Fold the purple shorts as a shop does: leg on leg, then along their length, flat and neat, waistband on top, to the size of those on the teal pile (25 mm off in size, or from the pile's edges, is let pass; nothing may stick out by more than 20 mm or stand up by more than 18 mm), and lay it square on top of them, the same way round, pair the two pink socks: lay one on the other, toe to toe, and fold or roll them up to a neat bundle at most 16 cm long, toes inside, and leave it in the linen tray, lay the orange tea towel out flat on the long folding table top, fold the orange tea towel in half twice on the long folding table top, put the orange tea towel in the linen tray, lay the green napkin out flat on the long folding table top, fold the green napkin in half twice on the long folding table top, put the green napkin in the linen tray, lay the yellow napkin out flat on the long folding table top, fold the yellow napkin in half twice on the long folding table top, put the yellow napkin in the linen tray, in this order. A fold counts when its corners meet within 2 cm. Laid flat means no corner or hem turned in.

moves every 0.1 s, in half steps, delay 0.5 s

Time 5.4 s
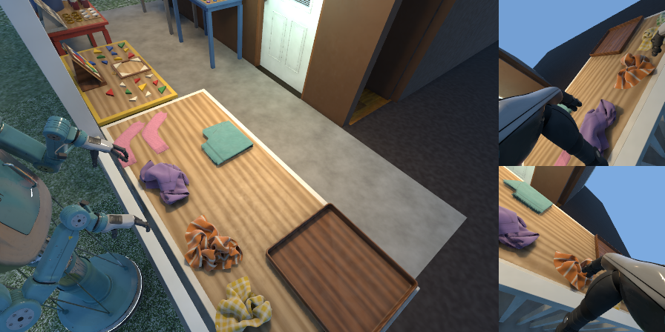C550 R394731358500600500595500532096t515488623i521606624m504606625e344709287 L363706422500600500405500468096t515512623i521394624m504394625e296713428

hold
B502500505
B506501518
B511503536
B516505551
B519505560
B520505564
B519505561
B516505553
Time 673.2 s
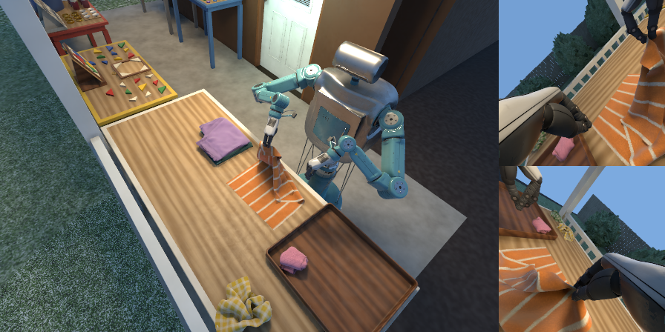C550 R531734480493599486455485412000t514541626i520555626m505553627e523720571 L576735432482598492589520542000t511452623i521453624m504450625e661725409

Lt504498500i500499500m500501499
Lt504501501i500498501m500501500
Lt504499500i500499500
Lt504501500i500498500
Lt504498499i499502499m501502499
Lt505492497i499505498m501504498
Lt505489496i499507497m501505497
Lt505490496i499506497
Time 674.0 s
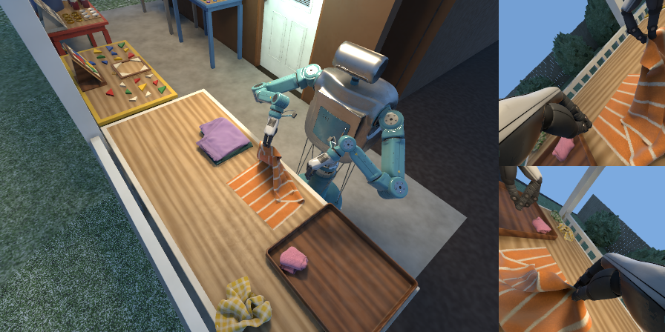C550 R531734480493599486455485412000t514541626i520555626m505553627e523720571 L576735432482598492589520542000t511452623i521453625m504450626e661725409

Lt505491497i499505498m500504498
Lt505490497i499505498
Lt505491497
Lt505495498i500503498m501503498
Lt505497499i500502499
Lt505495498i500503498
Lt505489496i499507497m500506497
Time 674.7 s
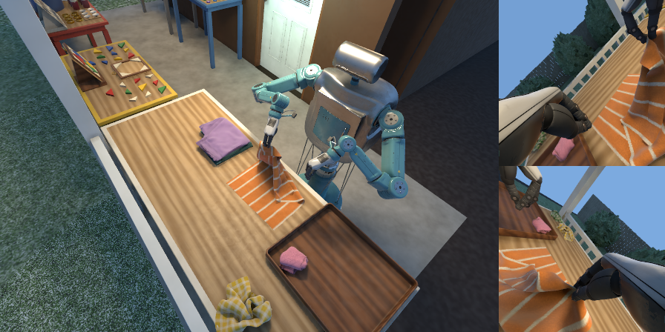C550 R531734480493599486455485412000t514541626i520555626m505553627e523720571 L576735432482598492589520542000t511451623i520453624m504450625e661725409

Lt505489495i499508497
Lt505489495
Lt505493497i499505498m501505498
Lt505494498i499504498m501504498
hold
Lt505492497
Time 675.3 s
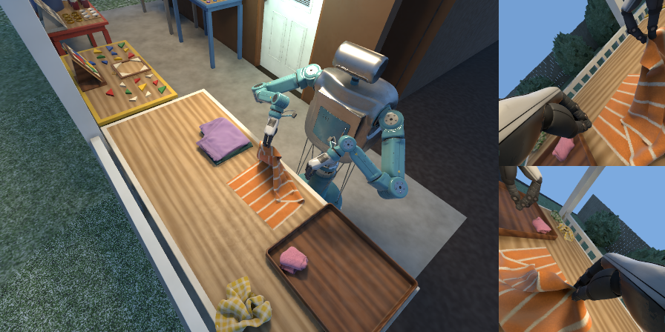C550 R531734480493599486455485412000t514541626i520555626m505553627e523720571 L576735432482598492589520542000t512451622i521453624m503449625e661725409

Lt505491497i499505498
Lm501505498
Lt505492497
Lt505494498i500504498m501504498
Lt505495498i500503498
Lt505494498
Lt505491497i499505498m500505498
Lt505489495i499507497m500506497
Lt505490496i499506497m500505497
Lt505493497i499504498
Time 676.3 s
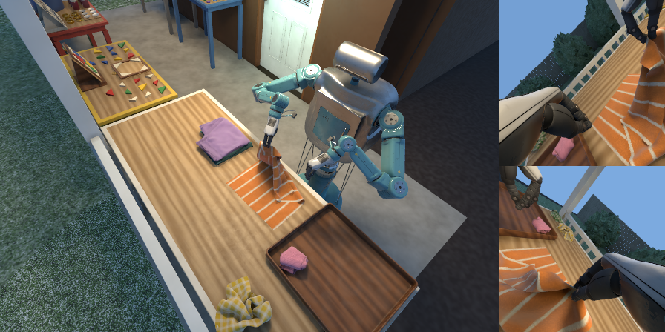C550 R531734480493599486455485412000t514541626i520555626m505553627e523720571 L576735432482598492589520542000t512451622i521454624m504449626e661725409

Lt505491497i499505498
Lt505490496i499507497m501506497
Li500507497
Lt505492497i500505498m501505498
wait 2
Lt504493497i499504498
hold
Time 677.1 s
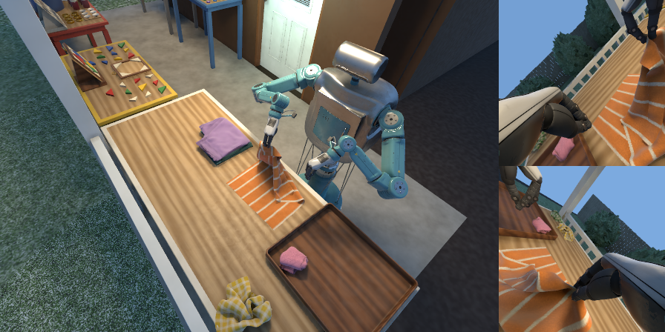C550 R531734480493599486455485412000t514541626i520555626m505553627e523720571 L576735432482598492589520542000t512451622i521454624m504449626e661725409

hold
Lt505491496i499505497
Lt505490496i499506497m500505497
Lt505489496m500506497
Lt505488495i499507497
Li499506497m501506497
Lt505491496i499505498m501505497
hold
Lt505490496i499506498
Lt505489496m501506497
Lt505490496
Lt504493497i499504498m501505498
Lt504494498i499503498m501504498
Li498504498
Lt504491496i498505497m500505497
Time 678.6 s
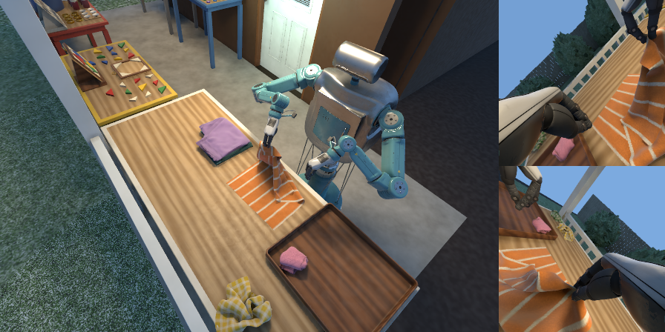C550 R531734480493599486455485412000t514541626i520555626m505553627e523720571 L576735432482598492589520542000t512451622i522454624m504449625e661725409

Lt505490496i499506497m500506497
hold
Lt505488495i499507497m501507497
Lt505489495
Li499506497m501506497
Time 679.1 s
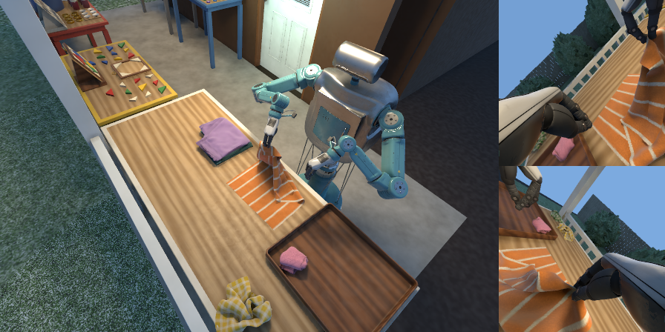C550 R531734480493599486455485412000t514541626i520555626m505553627e523720571 L576735432482598492589520542000t511451622i520454624m504449625e661725409

Lt505490496
hold
Lt505488495i499506497
Li499507497m500507497
hold
Lt506489496i500506498m501506497
Lt505491497i500504498m501505497
Lt505493498m501505498
Lt504494498i499503499
Lt505492497i499504498
Lt504495498i499503499m500504498
Lt504497499i499502499
Lt504495498
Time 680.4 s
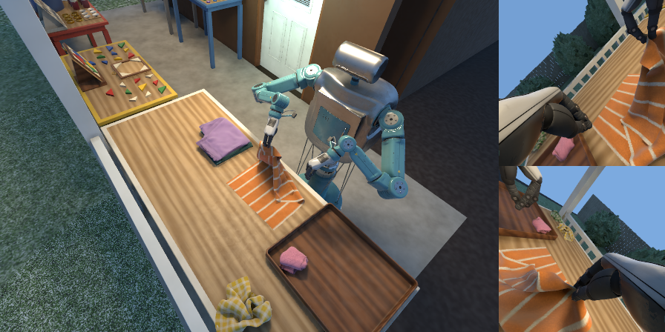C550 R531734480493599486455485412000t514541626i520555626m505553627e523720571 L576735432482598492589520542000t512451622i521454624m504449626e661725409

Li500503499m501504498
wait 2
Lt504495499
Lt504496499i499502499
hold
Lt504498499i499501499m500503498
Lt504496499i500502499
Lt505494498i500504499m500504498
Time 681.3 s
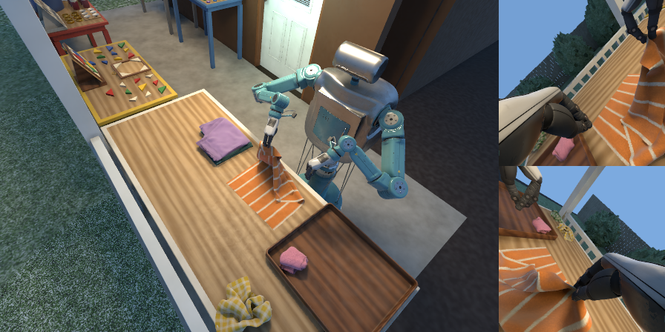C550 R531734480493599486455485412000t514541626i520555626m505553627e523720571 L576735432482598492589520542000t512451623i521454624m504449626e661725409

Lt505491497i499505498m501505498
Lt504495498i499504498
Lt504497499i499502499m501504498
Lt504496499i500502499
Lt505493497i500504498m500505497
hold
Li499504498
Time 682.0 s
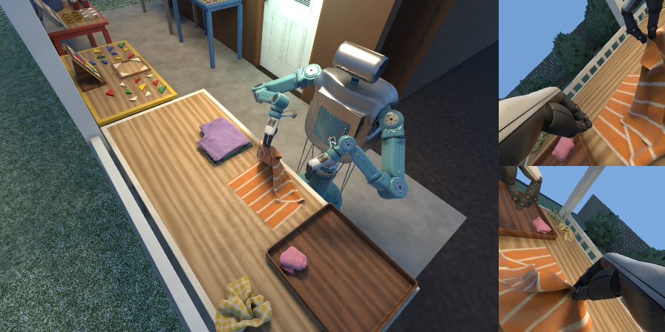C550 R531734480493599486455485412000t514541626i520555626m505553627e523720571 L576735432482598492589520542000t511451622i521454624m504449626e661725409

Lt505491496i499505498m501506497
Lt505490496i499506497
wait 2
Lt505489496
hold
Li498505498
Lt504491496i498504498
Lt504493497i499504498m500505497
hold
Lt505491496i499505498m501506497
Lt505490496i499506498
hold
Lt505491496i499505497
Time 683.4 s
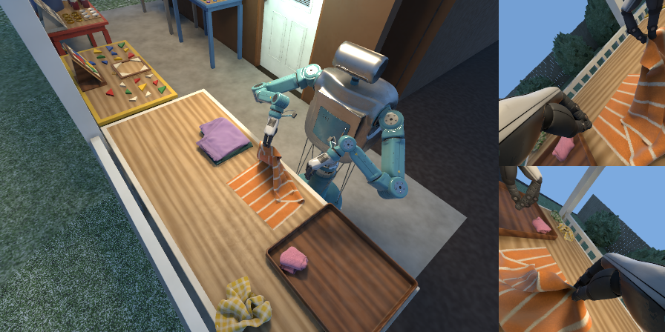C550 R531734480493599486455485412000t514541626i520555626m505553627e523720571 L576735432482598492589520542000t512450622i521455623m503449625e661725409

Lt504493498i499503498m500505498
Lt504492497i499504498m500506498
Lt505489496i499506498m500507497
Lt505493497i499504498m501506497
Lt504496499i499502499m501504498
Lt504497499i500501499
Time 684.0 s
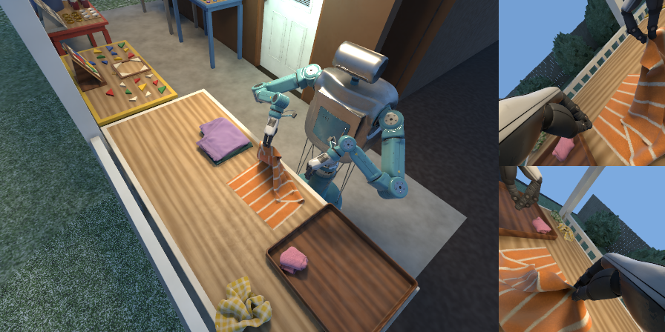C550 R531734480493599486455485412000t514541626i520555626m505553627e523720571 L576735432482598492589520542000t512450622i521455623m504449625e661725409

Lt505493498i500503499m500505498
Lt505493497m500505497
Lt504494498
Lt504497499i499502499m501504498
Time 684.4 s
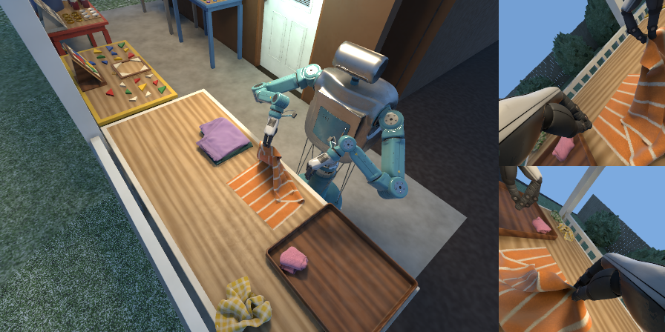C550 R531734480493599486455485412000t514541626i520555626m505553627e523720571 L576735432482598492589520542000t511451622i521455624m504449626e661725409

Lt504495498i499503499
Lm501505498
hold
Lt504500500i500500499m500503498
Lt504501501i500499500m500502499
hold
Lt504498500i500499500m500503499
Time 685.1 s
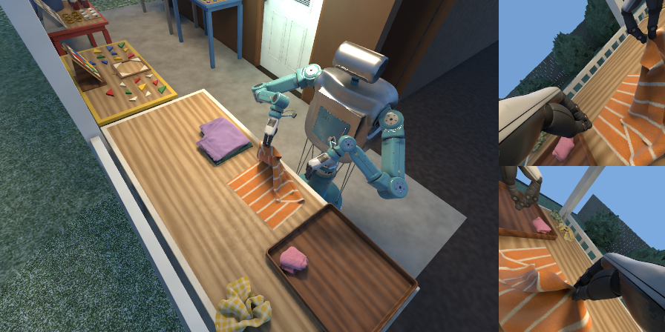C550 R531734480493599486455485412000t514541626i520555626m505553627e523720571 L576735432482598492589520542000t512451622i521454624m504449626e661725409

Lt504500500i500498500m500502499
Lt504502501i500497501
hold
Lt504500501i500498501
Lt504501501
Lt504502501i500498500
hold
Lt504497499i500502499m501504498
Lt505492497i499505498m501505497
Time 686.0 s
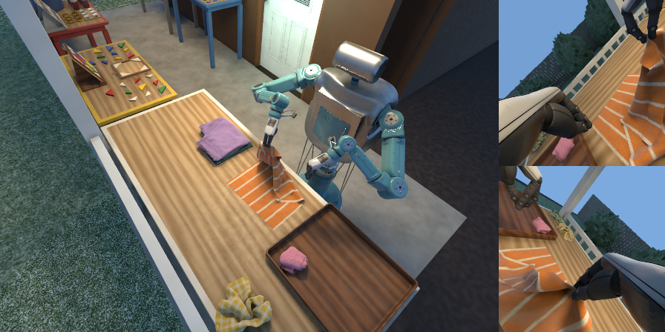C550 R531734480493599486455485412000t514541626i520555626m505553627e523720571 L576735432482598492589520542000t511452623i521454624m504449626e661725409

Lt505492497
Lt505493497i499504498
Lt505493497i499504498
Lt505492497i499505498m500506497
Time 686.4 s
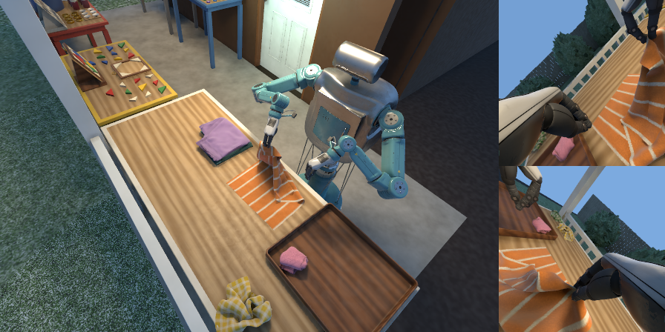C550 R531734480493599486455485412000t514541626i520555626m505553627e523720571 L576735432482598492589520542000t511451622i521454624m504448626e661725409

Lt505490496i499506498
hold
Lt505494498i500503498m501505498
Lt505497499i500502499m501504498
Lt505496499
Lt505492497i500504498m501506497
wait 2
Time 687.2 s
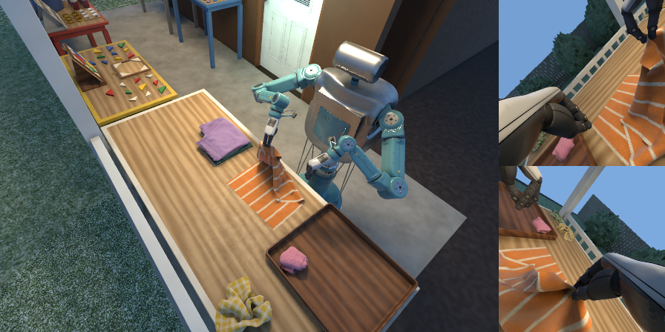C550 R531734480493599486455485412000t514541626i520555626m505553627e523720571 L576735432482598492589520542000t511451622i520454624m503449626e661725409

Lt505491496i499505498
Lt505490496
hold
Lt505492497i499504498
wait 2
Lt505491497i500505498
hold
Li499504498
Lt504494498i499503499m500505498
hold
Lt505495499i499502499
Lt504499500i499500500m501503498
Lt504500500
